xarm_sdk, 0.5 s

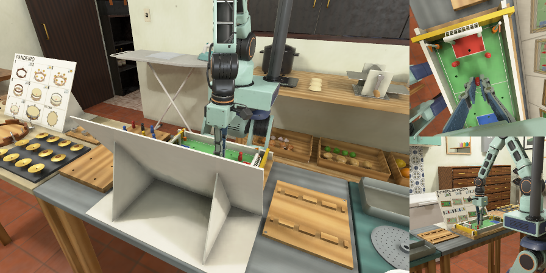R 389 70 877, 0 1 -100, 100 -1 0, 13. Base. Camera 960 274 1296, -79 -36 -50, -42 91 1
arm.set_servo_cartesian([389.4, 70.5, 877.2, 179.9, -0.4, 89.6])
arm.set_gripper_position(78)
base.move(0.0, 0.0, 0.0)

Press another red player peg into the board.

arm.set_servo_cartesian([389.5, 70.6, 871.0, 179.9, -0.3, 89.6])
arm.set_gripper_position(0)
base.move(0.0, 0.2, 0.0)
